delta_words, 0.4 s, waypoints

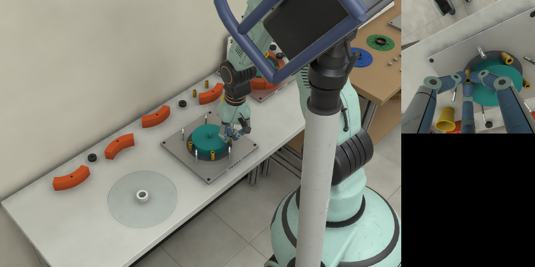R 98 1030 984, -2 100 2, -98 -2 18, 8, tips 0 -12 147, 10 6 146, -11 6 147. Base. Camera 1932, 0 72 69, 100 -1 0

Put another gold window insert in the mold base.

R right 1 down 3 away 1 close 8t500506497i493497497m510495495 B500500500
